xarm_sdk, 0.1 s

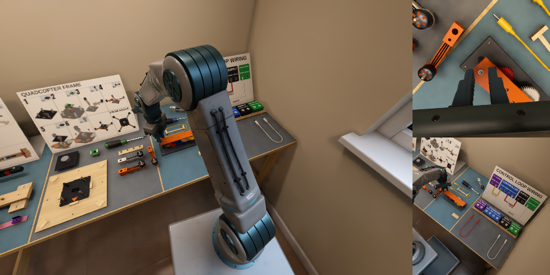R 531 192 84, 1 0 -100, 82 -57 1, 19. Base. Camera -1 127 642, 63 -20 -75, -29 -96 0
arm.set_servo_cartesian([531.2, 191.8, 84.4, 179.7, -0.3, 55.1])
arm.set_gripper_position(144)
base.move(0.0, 0.0, 0.0)

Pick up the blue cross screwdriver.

arm.set_servo_cartesian([547.8, 187.9, 112.3, 179.7, -0.3, 58.1])
arm.set_gripper_position(383)
base.move(0.0, 0.1, 0.0)
